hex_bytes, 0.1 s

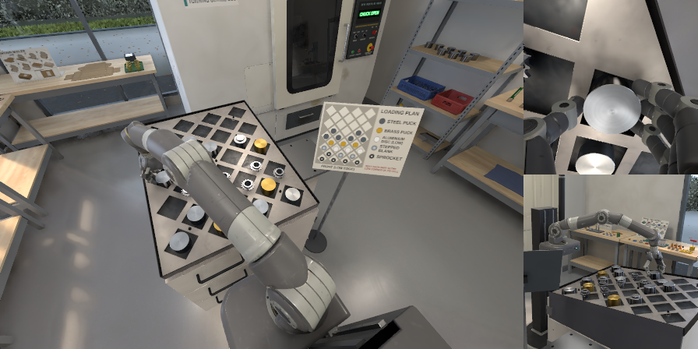R -484 715 631, -6 99 11, -100 -7 6, 72, tips 0 -46 176, 30 36 177, 0 48 179, -30 38 178. Base. Head -27 48. Camera 797, 0 74 67, 100 0 0

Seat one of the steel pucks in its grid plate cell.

7FE7F57748008008007FD8007ED801800817801800817801800818801800800800800800
